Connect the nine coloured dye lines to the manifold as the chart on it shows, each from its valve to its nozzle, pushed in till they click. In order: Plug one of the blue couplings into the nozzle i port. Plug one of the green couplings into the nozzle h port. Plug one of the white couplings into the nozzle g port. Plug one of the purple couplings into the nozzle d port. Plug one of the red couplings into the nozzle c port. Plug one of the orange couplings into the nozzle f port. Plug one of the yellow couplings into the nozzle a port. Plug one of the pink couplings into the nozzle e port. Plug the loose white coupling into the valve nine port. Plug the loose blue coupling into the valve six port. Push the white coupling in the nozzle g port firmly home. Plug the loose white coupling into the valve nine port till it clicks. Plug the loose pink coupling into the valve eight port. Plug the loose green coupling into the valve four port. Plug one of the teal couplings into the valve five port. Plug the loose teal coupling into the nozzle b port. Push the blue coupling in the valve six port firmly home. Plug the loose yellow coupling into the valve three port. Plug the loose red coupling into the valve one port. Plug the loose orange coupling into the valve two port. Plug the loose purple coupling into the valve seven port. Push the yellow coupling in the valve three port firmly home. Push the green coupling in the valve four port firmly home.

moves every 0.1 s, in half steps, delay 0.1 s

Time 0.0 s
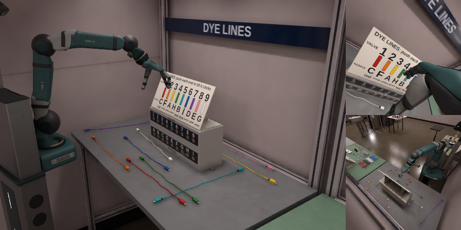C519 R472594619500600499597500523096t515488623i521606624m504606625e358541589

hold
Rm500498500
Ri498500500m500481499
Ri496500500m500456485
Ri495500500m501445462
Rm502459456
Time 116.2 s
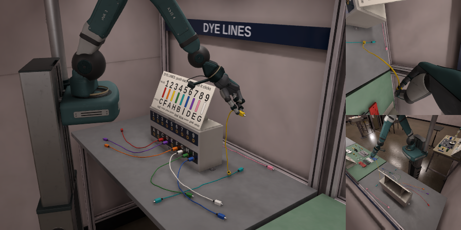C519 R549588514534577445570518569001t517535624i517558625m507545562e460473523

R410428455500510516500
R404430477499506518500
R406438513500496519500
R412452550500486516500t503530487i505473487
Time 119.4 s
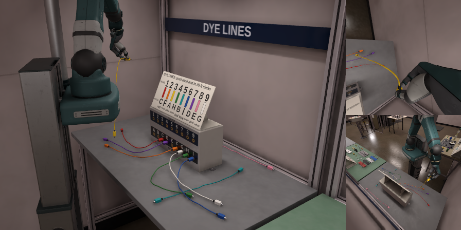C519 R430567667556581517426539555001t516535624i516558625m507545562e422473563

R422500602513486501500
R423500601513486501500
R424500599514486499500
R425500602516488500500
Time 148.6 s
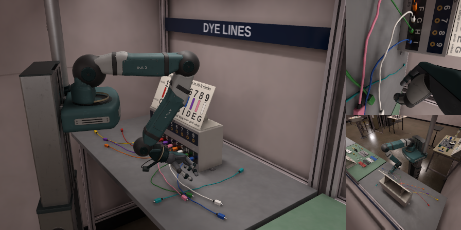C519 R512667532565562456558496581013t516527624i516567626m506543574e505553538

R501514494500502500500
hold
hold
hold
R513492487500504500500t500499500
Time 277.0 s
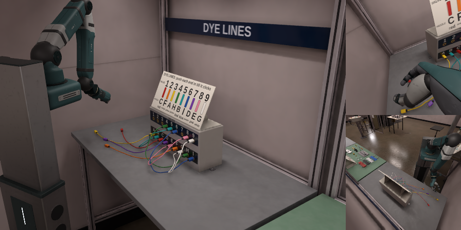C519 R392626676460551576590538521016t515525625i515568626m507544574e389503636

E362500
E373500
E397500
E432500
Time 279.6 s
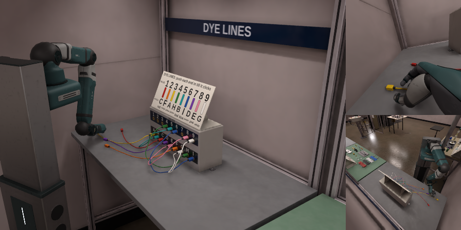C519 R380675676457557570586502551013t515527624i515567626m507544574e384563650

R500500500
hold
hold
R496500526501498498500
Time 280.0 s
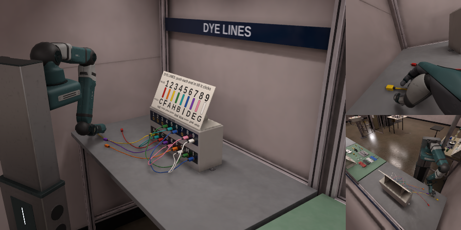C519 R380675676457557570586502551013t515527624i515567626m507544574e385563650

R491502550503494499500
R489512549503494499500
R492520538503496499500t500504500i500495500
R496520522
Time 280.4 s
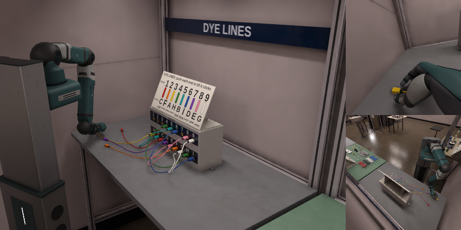C519 R378677685455556570584500554013t515527624i515567626m507544574e382563650

R501518509t500504500i500494500
R501510503t500503500i500494500
Rt500503500i501494500
R500502500t500503500i501494500
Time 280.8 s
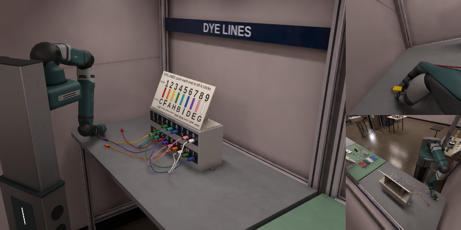C519 R378680687455556570584500554005t516532624i516560626m507544574e381567650

Rt499499500i500498499
Rt500510497i502488496m500500499
Rt501521492i504478490m500500497
Rt502529488i505472486
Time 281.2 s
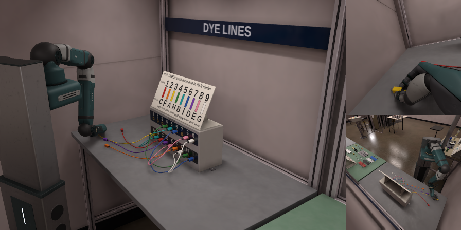C519 R378680687455556570584500554003t516532624i516556625m507544574e381567650

Rm500500497
R500496500t501522492i504479491m500500497
R503476499t500514496i502486495m500500497
R507450494t501512496i502488495m500500497
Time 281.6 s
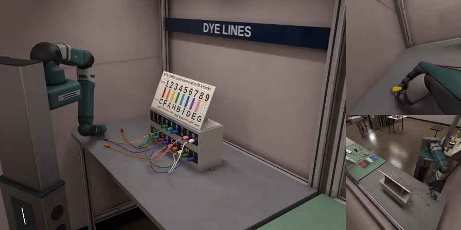C519 R378679687455556570584500554002t516533624i516556625m507544570e381566650

R525430480499508502500m500500497
R545418462499516508500t501514495i502485494m500500497
R561420449498526516500t501517494i502483493m500500497
R571426440498532523500t502520493i504480492m500500497
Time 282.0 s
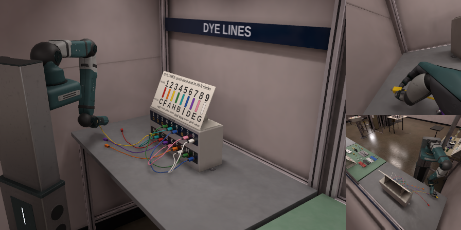C519 R386663681459555573588504546002t516533624i516557625m507544566e386553650

R577432435497538529500t502522492i504477490
R577434434498542533500t503525490i505475488m500501498
R580438432500546534500t503528488i504472486
R583444431500548532500
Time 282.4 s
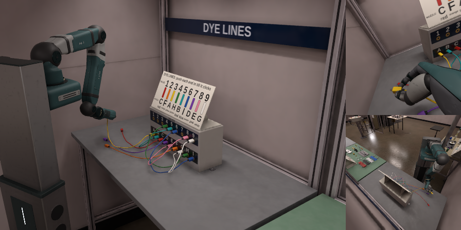C519 R402648667471549582595526518002t515534624i517556625m507545563e400536645

R584450428503550531500t504528488i505473486
R587458425503552531500
R590468423505554532500
R591478422507556531500
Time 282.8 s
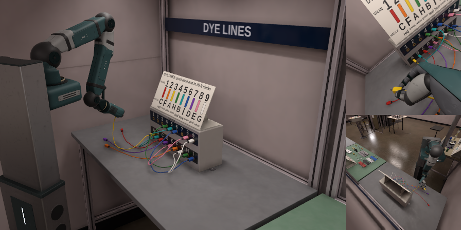C519 R421637652493543590586548484002t515534624i516556625m507545563e414522634

R593490420508558529500
R593500420508558529500
R593508420509558527500
R594516423510556523500
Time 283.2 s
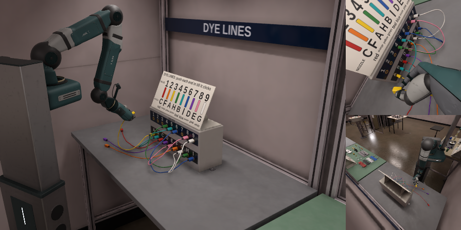C519 R442635636523538589560567456002t515534624i516556625m507545563e426514618

R599524429508550518500
R597528439506540513500
R580534471503524508500
R559536504
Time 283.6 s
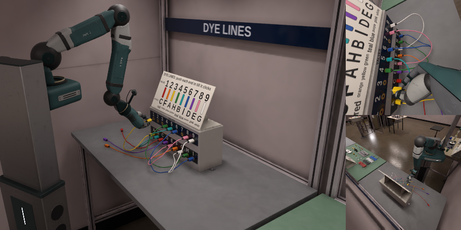C519 R462641623547537580535576445002t515534624i516556625m507545563e436513604

R537528515
R519518512
R507508505t504525490i504475488
R502502501t504517494i503482493m500500499
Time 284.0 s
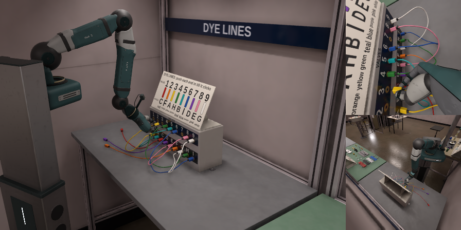C519 R469646626548537580533576445002t515534624i516556625m507545563e438518604

Rt503512496i501488495
hold
hold
hold
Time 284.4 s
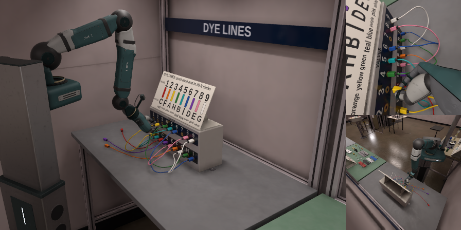C519 R469646626548537580533576445002t517534624i516557625m507545562e438518604

R504498506496500509500t499512497i502486495
R509498510496502516500
R509498510498502512500t500513496i503484494
R510500508t500512496i502486495
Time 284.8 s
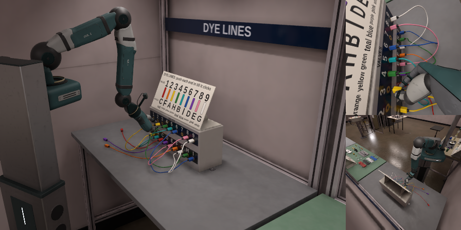C519 R470646627546542578528577443003t516533624i516557625m507545562e437516604

R510500506
R512500507t500513496
R510498508
R512498509t502516495i503483493m500500501
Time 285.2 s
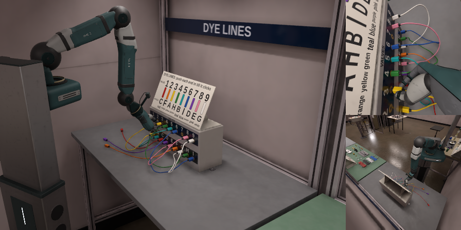C519 R472646628545543578526577442002t515533624i516557625m507545562e437515604

Rt503518494i504480492
R507500505t503521492i504477490
Rt504524491i503474488
Rt505526489i499472486
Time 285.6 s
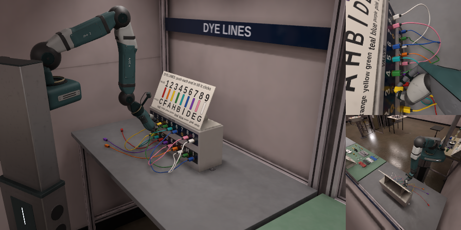C519 R473646629545543578526578442000t512535623i521556626m507545563e437515604

Rt507527489i503471485
hold
hold
hold
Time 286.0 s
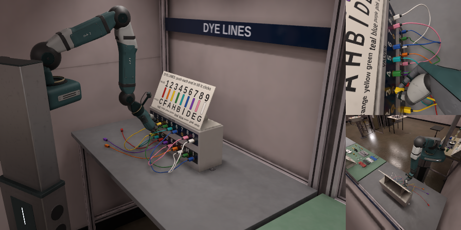C519 R473646629545543578526577442001t511534624i516556625m507545563e437515604

hold
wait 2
R501498503t508533485i507466482
R502498501t508534484i507465481
R506498502i507465480
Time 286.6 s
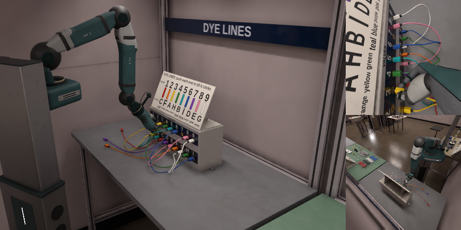C519 R473646629545543578526577442001t511534624i516556626m507545563e437514604

R510496508t509535483i507464479
R511496511501498498500
R512496513
R514498514
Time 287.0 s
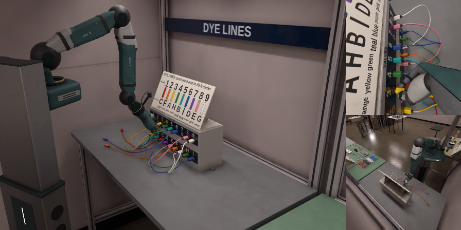C519 R474646628545543578526577442000t509535623i517556626m507545563e437514604

R515496517
hold
hold
R511498515
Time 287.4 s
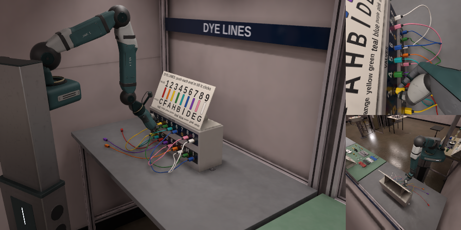C519 R475645629545543578526577442000t508536623i517556626m507545563e437514604

hold
hold
hold
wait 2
R508496514
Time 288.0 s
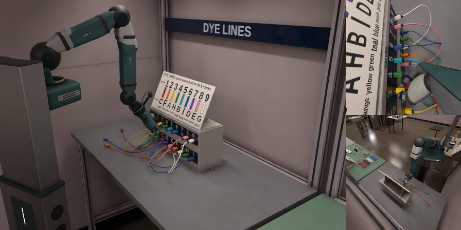C519 R475646629545543578526577442000t508536623i517556626m507545563e437514604

R505496510
R502498507
R498498506
hold
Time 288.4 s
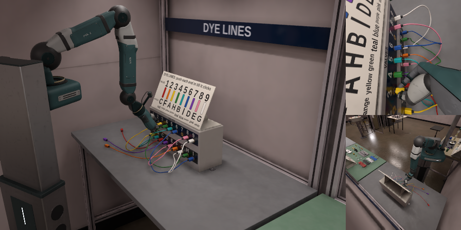C519 R474645628545543578526577442000t509536623i517556626m507545563e437514604

R502498507
R503498508
R505496510
R506496511
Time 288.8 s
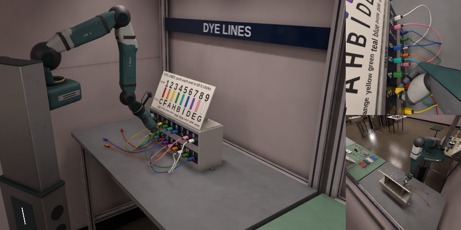C519 R474646628545543578526577442000t509536623i517556626m507545563e437514604

hold
hold
R503496510
hold
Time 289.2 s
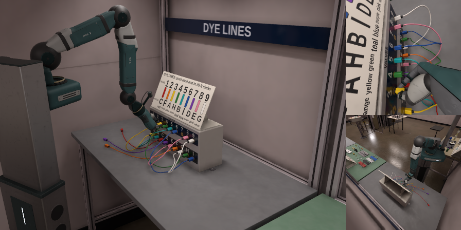C519 R474645628545543578526577442000t509536623i517556626m507545563e437514604

R506494511
R511494515
R514494518501498498500
R515494521
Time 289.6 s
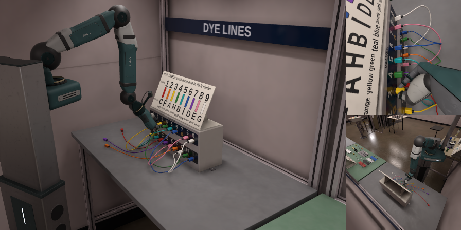C519 R475645629545544578526577442000t508536623i517556626m507545563e436514604

R517494522
R519496522
R519496522
hold
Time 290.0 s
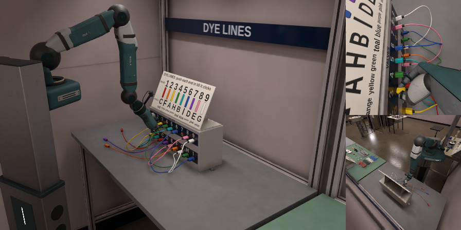C519 R475645629545544578526577442000t506537622i517557626m507545563e436513603

hold
hold
hold
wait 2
R504496517t512528488i506466481
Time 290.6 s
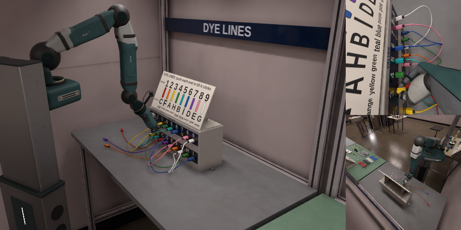C519 R476645629545544578526577442000t505538622i517557626m507545563e436513603

R496496511t511515496i503481492m500499505
R496498509t510498501i500500498m499499509
Rt508492502i498507499m499500508
Rt508491502i497507499m500500506
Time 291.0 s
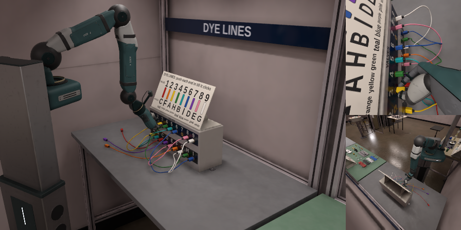C519 R475645629545543578527577442001t510535623i518559626m506544569e436513604

Rt505493501i498506499
Rt501497500i498504499
R497500501t499500500m500500501
R494504500500496496500
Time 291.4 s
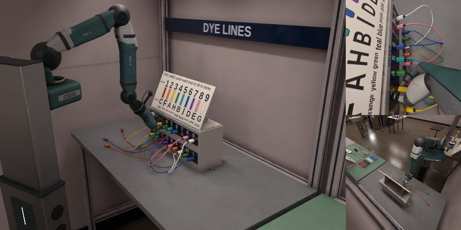C519 R475644630545543579527577442011t516528624i515564624m507544574e436513604

R491508496497492490500i498502501
R490510494495490490500
R490508494495490490500i499502501
R493506497i499501500
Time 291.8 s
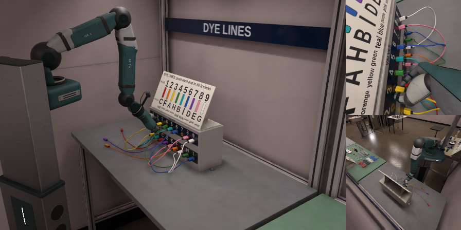C519 R473646629543542580536574442011t515529624i515566625m507544574e437516604

R496502499499498497500
Ri499500500
Rt500505500i500496500
Ri501495500
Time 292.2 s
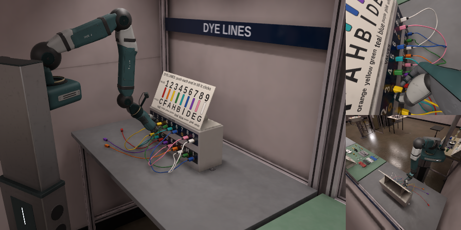C519 R473646629542542581538572442011t515529624i515565625m507544574e438517604

Rt500505500i501494500
Rt500505500i501495500
Rt499500500i501495500
Rt500507498i501492498
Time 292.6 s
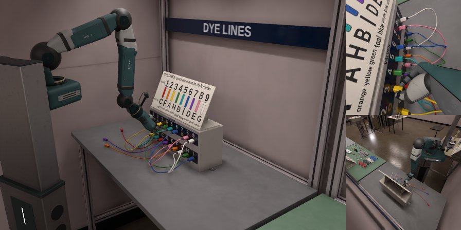C519 R473646629542542581538572443003t515534625i516560626m507544574e438517604

Rt502522492i503479491m500500497
Rt504534484i506468483
Rt505536482i507466481m500500497
Rm500500497
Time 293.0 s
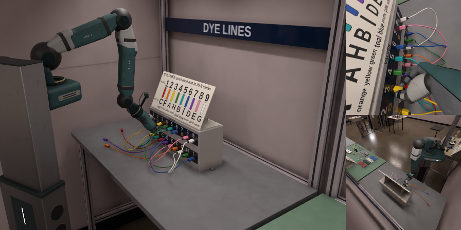C519 R473646629542542581538572443000t515535624i516558625m507544572e438517604

Rm500500497
Rt505534483m500500497
Rm500500497
hold
Rm500500497
hold
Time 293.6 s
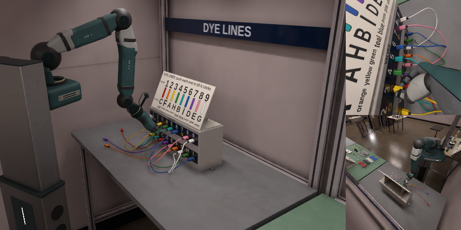C519 R473646629542542581538572443000t515536624i516558625m507544566e438517604

Rm500500497
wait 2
R503498503
R505496504
R508494507
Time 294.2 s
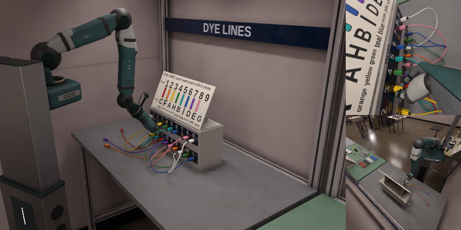C519 R473646629542542581538572442000t515536624i516558625m507544563e438517604

R510496508
R510496508
hold
hold
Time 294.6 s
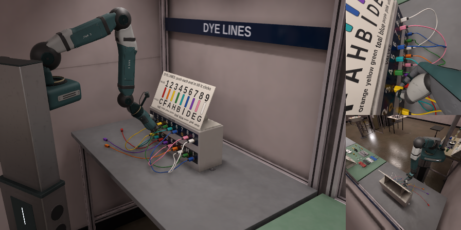C519 R473646629541542580538572442000t514536624i516558625m507544563e437516604

hold
R508496507
R512494509
R515494512
R518494515
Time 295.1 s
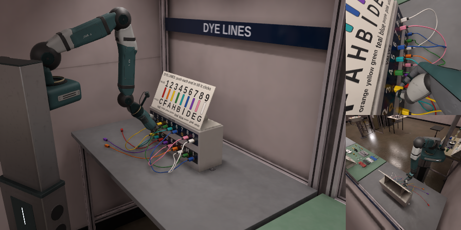C519 R473645629541543580538572442000t514536624i516558625m507544563e437516604

R519494518
R520496521
R522496521501498496500
R517496517
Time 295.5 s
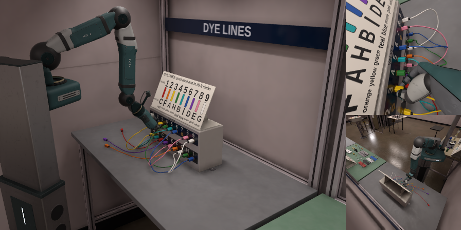C519 R475645630541543580537573442000t513537623i516559626m507544563e437515604

hold
hold
R511498511t506529486i506467483
R506498507t504515494i503481492m500500504
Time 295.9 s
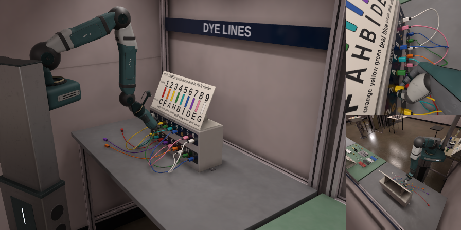C519 R475645630541543580538572442000t513538623i516560626m507544563e437515604

R503498503501500498500t503498500i500498499m500499509
R501500503t502492501i499504500
R500500500t503491501i500505499m500500503
R497498497503502499500t502492501m499500502
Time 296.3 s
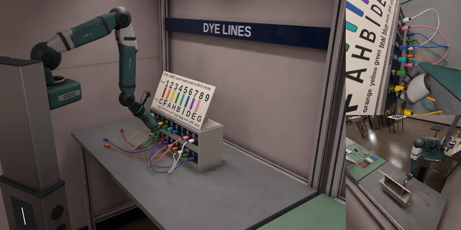C519 R475645630541542581538572442003t514535623i515562626m507543571e437516604

R483494483t501497501m499500502
R466486465500504500500t499500500i499503500
R457460455499502497500i499503501m500500502
R454436463496496494500t499499500i499503501
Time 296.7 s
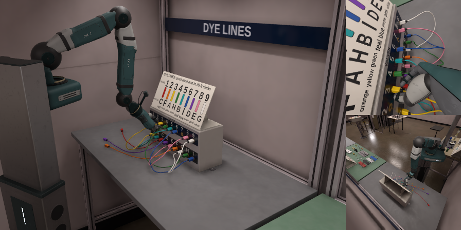C519 R471643626543542580537572442011t516528625i515565625m506543573e437514603

R445434504492480488500t500498500i500501500
R434442549488460482500
R426462579485448477500
R425482593487444473500
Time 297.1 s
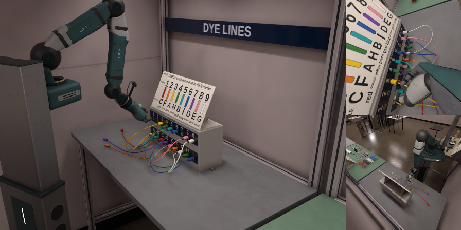C519 R459630626534544583552565445013t515527624i515566625m506543575e430503602

R426504598487442472500
R426524598488442470500
R428542592490446470500
R430558586491448469500
